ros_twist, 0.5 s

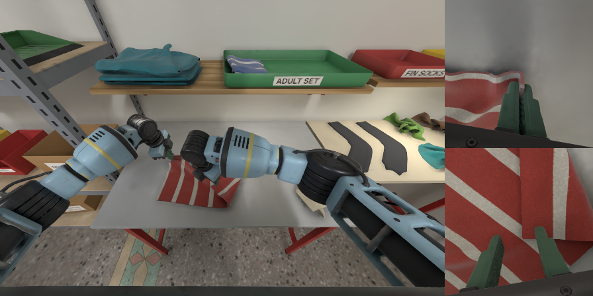R 508 42 813, 15 -13 -98, -63 -78 0, 38. L 640 232 793, 21 -17 -96, 98 1 21, 3. Base. Head 0 46. Camera 200 0 1299, 70 0 -72, 0 -100 0

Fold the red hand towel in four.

right_twist: {linear: {x: -0.008, y: 0.011, z: -0.006}, angular: {x: 0.01, y: 0.01, z: -0.04}}
right_gripper: {position: 0.036}
left_twist: {linear: {x: 0.000, y: 0.000, z: 0.000}, angular: {x: 0.00, y: 0.00, z: 0.00}}
left_gripper: {position: 0.002}
cmd_vel: {linear: {x: 0.000, y: 0.000}, angular: {z: 0.000}}
head: {pan: 0.00, tilt: 0.00}
